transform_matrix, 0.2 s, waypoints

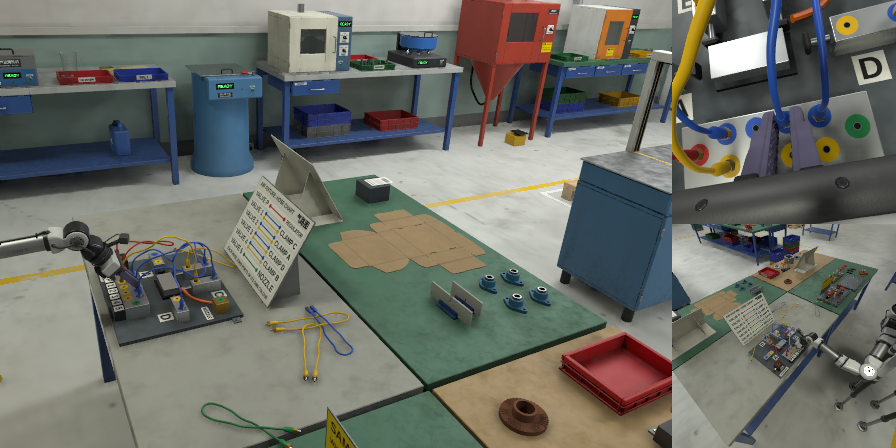R 697 396 86, 61 8 -79, 13 -99 0, 12. Base. Camera 670 -1188 1003, 35 83 -43, 93 -36 5
matrix: 0.784 0.126 0.608 0.697 0.097 -0.992 0.080 0.396 0.613 -0.004 -0.790 0.086; gripper: 0.012
base: 0.000 0.000 0.000

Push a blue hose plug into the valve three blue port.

matrix: 0.783 0.127 0.609 0.696 0.098 -0.992 0.081 0.396 0.614 -0.004 -0.789 0.081; gripper: 0.001
